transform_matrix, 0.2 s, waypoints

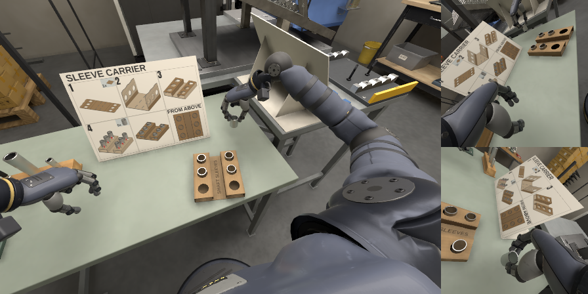R 520 -316 110, 0 -1 -100, 73 69 0, 22, tips 16 29 124, 24 66 125, 7 67 125, -10 43 55, -22 42 51. L 438 176 109, 1 -1 -100, -61 79 -1, 36, tips 15 -21 124, 24 -72 125, 6 -72 125, -10 -40 66, -21 -39 60. Base. Camera 117 -37 534, 56 -30 -77, -48 -88 0
right matrix: -0.685 0.728 0.004 0.520 0.728 0.685 -0.006 -0.316 -0.007 -0.001 -1.000 0.110; gripper: 0.022; thumb: 0.016 0.029 0.124; index: 0.024 0.066 0.125; middle: 0.007 0.067 0.125; ring: -0.010 0.043 0.055; little: -0.022 0.042 0.051
left matrix: -0.793 -0.610 0.005 0.438 -0.610 0.793 -0.006 0.176 0.000 -0.008 -1.000 0.109; gripper: 0.036; thumb: 0.015 -0.021 0.124; index: 0.024 -0.072 0.125; middle: 0.006 -0.072 0.125; ring: -0.010 -0.040 0.066; little: -0.021 -0.039 0.060
base: 0.000 0.000 0.000

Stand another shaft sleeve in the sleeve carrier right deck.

right matrix: -0.791 0.612 0.006 0.494 0.612 0.791 0.000 -0.300 -0.005 0.004 -1.000 0.112; gripper: 0.008; thumb: 0.018 0.045 0.120; index: 0.023 0.058 0.122; middle: 0.006 0.059 0.122; ring: -0.010 0.043 0.056; little: -0.021 0.042 0.051
left matrix: -0.770 -0.638 0.005 0.440 -0.638 0.770 -0.004 0.198 -0.001 -0.007 -1.000 0.112; little: -0.022 -0.040 0.058
